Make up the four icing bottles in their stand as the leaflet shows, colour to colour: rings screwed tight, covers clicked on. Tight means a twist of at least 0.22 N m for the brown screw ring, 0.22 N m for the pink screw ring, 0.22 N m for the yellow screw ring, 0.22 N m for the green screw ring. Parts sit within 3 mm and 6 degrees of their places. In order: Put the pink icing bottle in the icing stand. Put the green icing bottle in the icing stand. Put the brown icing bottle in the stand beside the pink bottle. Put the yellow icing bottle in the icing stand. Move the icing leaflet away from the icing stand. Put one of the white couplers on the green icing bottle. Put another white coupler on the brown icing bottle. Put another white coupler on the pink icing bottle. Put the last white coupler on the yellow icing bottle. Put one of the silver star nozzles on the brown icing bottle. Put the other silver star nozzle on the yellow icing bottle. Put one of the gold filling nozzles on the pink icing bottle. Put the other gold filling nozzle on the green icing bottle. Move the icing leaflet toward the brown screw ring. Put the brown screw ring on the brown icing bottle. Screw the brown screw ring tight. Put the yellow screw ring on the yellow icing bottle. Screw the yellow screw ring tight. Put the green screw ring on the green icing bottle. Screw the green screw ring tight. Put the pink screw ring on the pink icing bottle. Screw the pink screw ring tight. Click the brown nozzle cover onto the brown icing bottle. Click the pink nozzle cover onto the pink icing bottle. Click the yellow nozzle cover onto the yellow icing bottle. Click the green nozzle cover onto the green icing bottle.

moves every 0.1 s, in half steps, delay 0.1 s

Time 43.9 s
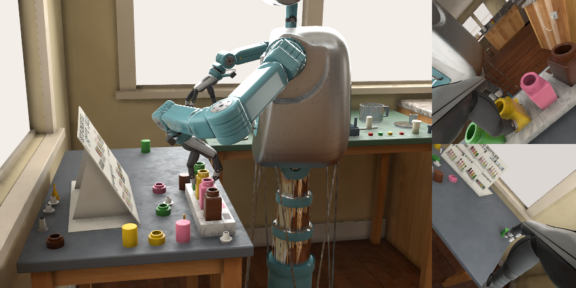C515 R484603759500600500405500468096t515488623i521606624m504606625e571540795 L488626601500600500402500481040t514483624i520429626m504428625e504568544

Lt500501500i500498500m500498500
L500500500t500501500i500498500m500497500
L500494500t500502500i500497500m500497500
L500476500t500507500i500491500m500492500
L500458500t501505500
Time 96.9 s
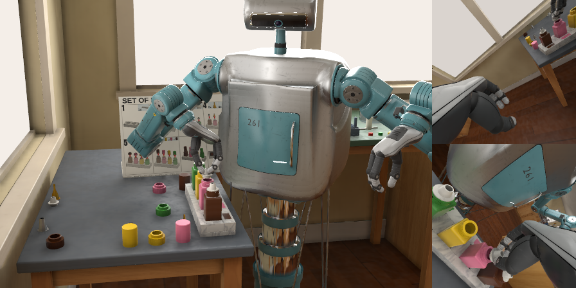C515 R491611581505594466599500516008t515532624i522559626m504552624e440606641 L594599521500600500587500549031t515476624i521430625m504430625e655595570

hold
R500500500
R503502503
R504504505
R503506503
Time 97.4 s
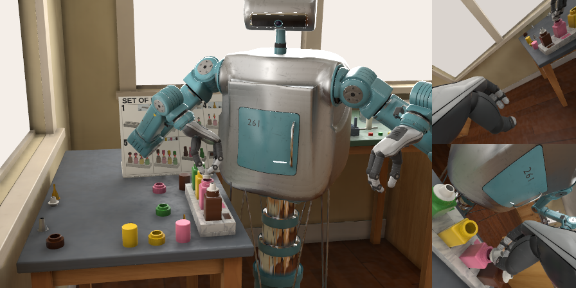C515 R491612582506594466599500516008t515532624i522559626m504552624e440606641 L594599520500600500587500549031t515476624i521430625m504430625e655595570

R501508502
R500510500
R500508500
R500508500
R502508499
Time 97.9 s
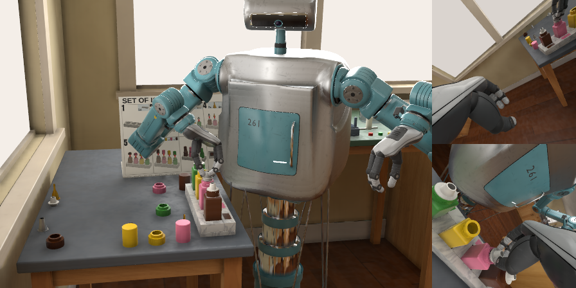C515 R491614582506594466599500516008t515532624i522560626m504552624e440607642 L594599521500600500587500549031t515476624i521430625m504430625e655595570

R500510500
R500508500
hold
R500500500t501513496i499488496
hold
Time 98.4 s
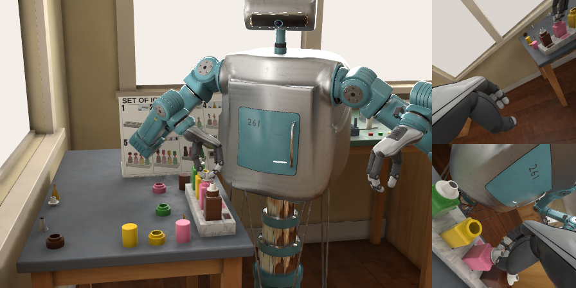C515 R492615582506594466599500516008t515532624i522560626m504552624e441608643 L594599521500600500587500549031t515476624i521430625m504430625e655595570

hold
hold
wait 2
R499500498500502500500t501508498i499493498
Rt500502500i500498500m500499500
R500502500500504500500t500499500i500501500m500501500
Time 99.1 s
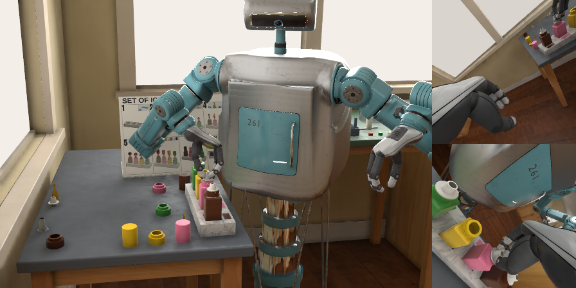C515 R492615582505594467599500516008t515532624i522560626m504552624e441608643 L594599521500600500587500549031t515476624i521430625m504430625e655595570

Rt500498500i500502500m500502500
R500500500t500498500i500503500m500503500
R499494498t500498500i500503500m500503500
R499478498500502500500t500494500i500508499m500510500
R494462499500506500500t501492500i500509499m500512500
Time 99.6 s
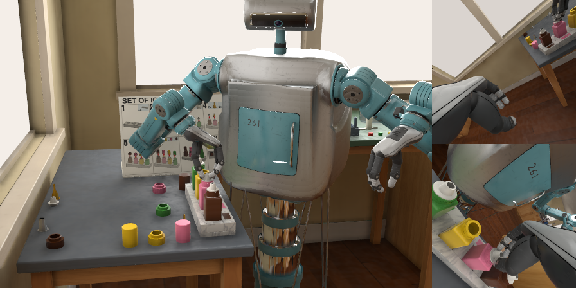C515 R491614582505594467599500514015t514529624i522563626m504555624e440607642 L594599521500600500587500549031t515476624i521430625m504430625e655595570

R476458499503514500500t501495500i499506500m500512501
R455462498506520501500t501499500
R429472495507526499500m500504501
R408480495507532499500
R398488495507534499500
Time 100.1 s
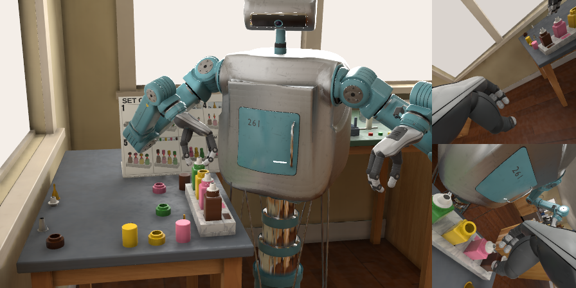C515 R479604581499595470600500496031t515524624i521570626m504569625e434600645 L594599520500600500587500549031t515476624i521430625m504430625e655595570

R394494493507536499500
R393498492507536499500
R394500493507536499500e486484527
R395504498509536498500
R394510503509536498500
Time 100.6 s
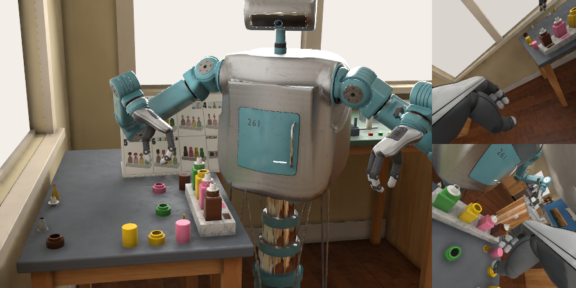C515 R447604580492598480592499461031t515524624i521570626m504570625e429595654 L594599521500600500587500549031t515476624i521430625m504430625e655595570

R395514507506536498500
R395520513506536498500
R397526519507536497500
R401528524507536497500
R406534530506536495500
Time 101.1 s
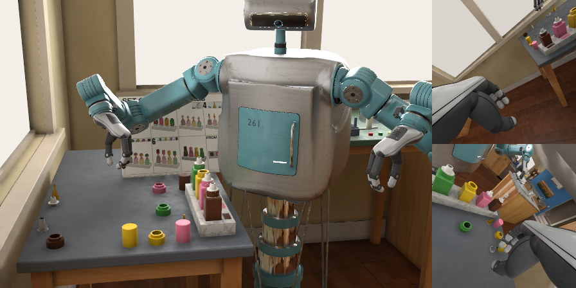C515 R422609583491599488576499435031t515524624i521570626m504570625e426591662 L594599520500600500587500549031t515476624i521430625m504430625e655595570

R407538534505536496500
R408542539505536496500
R409542540505536496500
R409544540505536493500
R413546539505536493500
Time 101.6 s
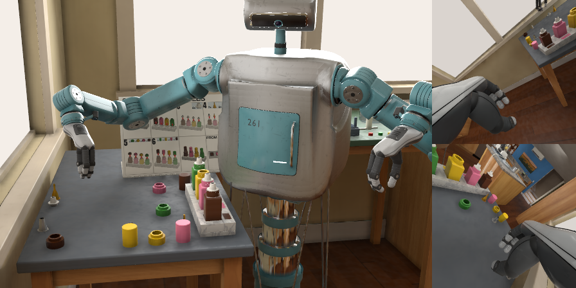C515 R397619594494600496550499413031t515524624i521570626m504570625e426590668 L594599521500600500587500549031t515476624i521430625m504430625e655595570

R417546537503534495500
R421546536502532496500
R436546529502528496500
R451542522503524497500
R469536510502516499500
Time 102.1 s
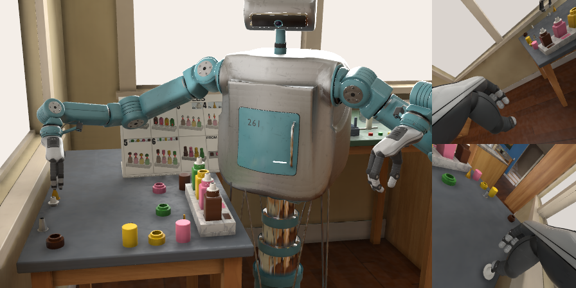C515 R377632603500600499522499403031t515524624i521570626m504570625e426589666 L594599521500600500587500549031t515476624i521430625m504430625e655595570

R485530504502510499500
R496516501
hold
R500500500
hold
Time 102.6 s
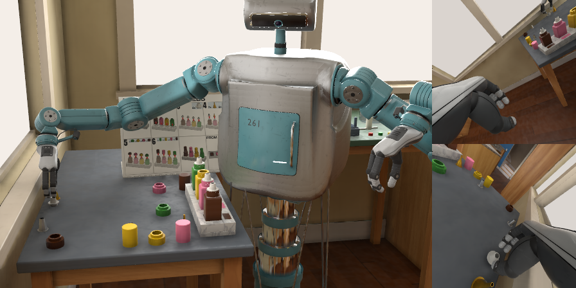C515 R374637605500600500516500401031t515524624i521570626m504570625e426590665 L594599521500600500587500549031t515476624i521430625m504430625e655595570

R499502498
R499510496
R502520493
R501522494
R499518498
R500510500
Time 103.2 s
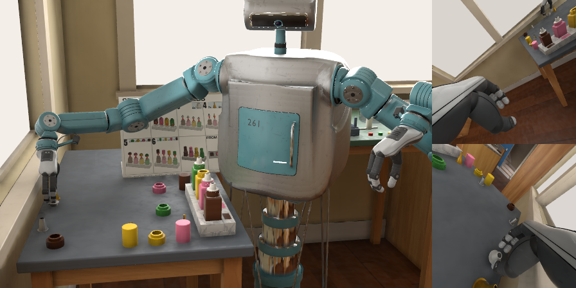C515 R374641603501600500516500401031t515524624i521570626m504570625e426591663 L594599520500600500587500549031t515476624i521430625m504430625e655595570

hold
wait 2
Rt500504500i500494500m500495500
R500502500
Rt500504500i500493499m500494499
R499502498t500504500i500493499m500494499
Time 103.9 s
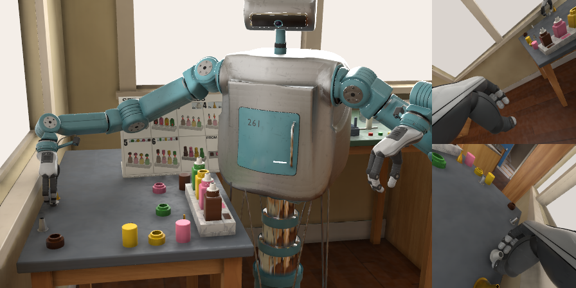C515 R374642603500600500516500401023t515527624i521565626m504565625e426592663 L594599521500600500587500549031t515476624i521430625m504430625e655595570

R499502498m500495500
Rt500503500i500496500m500496500
R500502500t500504500i500496500m500496500
Rt500499500i500501500m500495500
hold
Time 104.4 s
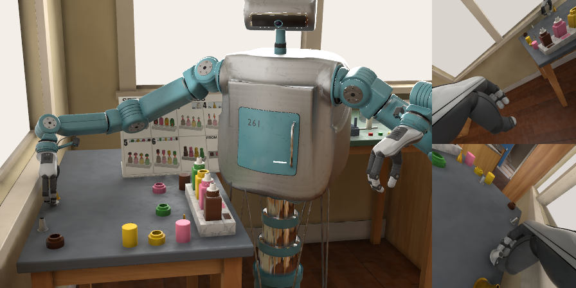C515 R374642603500600500516500401012t515531624i521559625m504558625e426592662 L594599521500600500587500549031t515476624i521430625m504430625e655595570

Rm500495500
Rm500495500
Rt500503500i500499500m501500500
Rt500508498i500496499m500500499
Rt500505500i500496500m500498500
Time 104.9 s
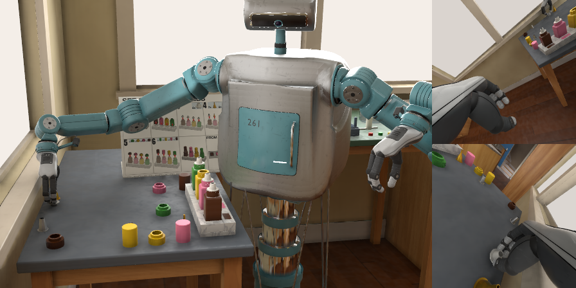C515 R374642603500600500516500401011t515531624i521560625m504553625e426592662 L594599521500600500587500549031t515476624i521430625m504430625e655595570

Rt500502500i500499500m500499500
Rt501506498i499496498m500498499
Rt501512496i499493497m500497498
R500496500t501509498i500495498m500498499
R503480500498496501500i500494498
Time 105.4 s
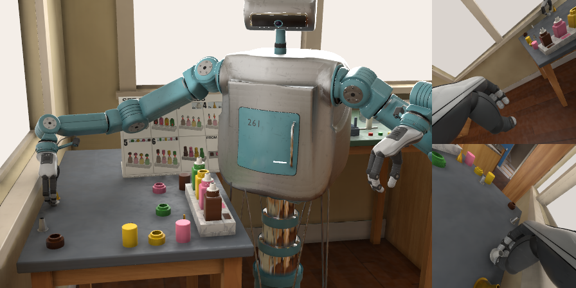C515 R374642603500600500516500401007t515534624i521560625m504551624e426592663 L594599521500600500587500549031t515476624i521430625m504430625e655595570

R507460499498492501500i500493498
R517446496500486500500
R531438490500480500500
R554438484500474500500
R572440481500470500500
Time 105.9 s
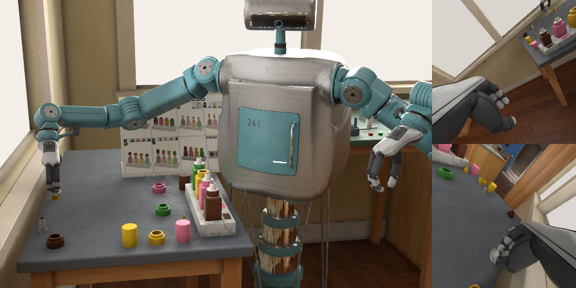C515 R381628601499600500531500405007t515534624i522560625m504551624e425589666 L594599520500600500587500549031t515476624i521430625m504430625e655595570

R584446476502468499500t502509497i499492497
R589452474502466499500t502511497i499491497m500498500
R594458473500466497500t502511496m500498499
R597460473499466498500t502512496i499489496m500497499
R599462473499466498500
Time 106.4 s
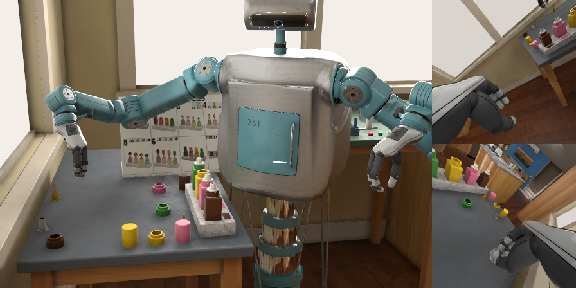C515 R405615595499600500558501419006t515534624i521560625m504550624e426590667 L594599521500600500587500549031t515476624i521430625m504430625e655595570

R602462477500466497500
R601466482500466497500
R602470487499466498500e495492491
R605476493500468497500e495490491
R607482498500468497500
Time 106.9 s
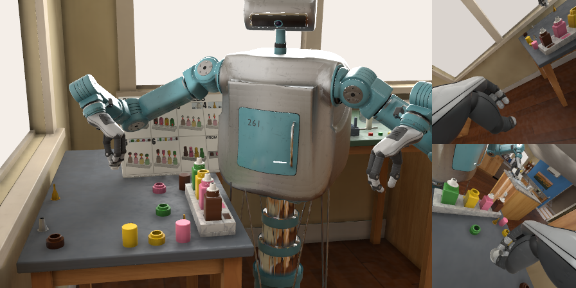C515 R429607591499600500579501438005t515534624i521560625m504549624e425589663 L594599520500600500587500549031t515476624i521430625m504430625e655595570

R609486504499466498500e500502484
R610490512499466498500e497496490
R606496517500466497500e500502484
R604500521502466499500m501500500e507514474
R606502522502466499500e514522466
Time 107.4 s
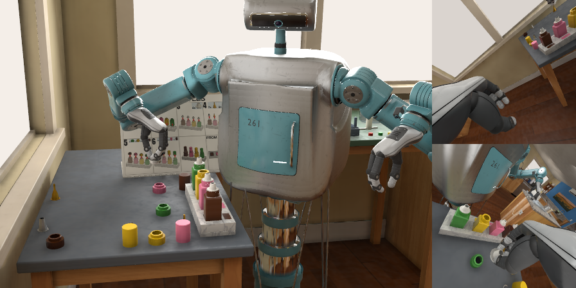C515 R458604594499600500594501465005t515534624i521560625m504549624e426591658 L594599521500600500587500549031t515476624i521430625m504430625e655595570

R606504522500468497500e517526461
R597508522500470497500
R586512520500472497500
R565520514499476498500
R544526510500482500500t501510497i499490497m499500500
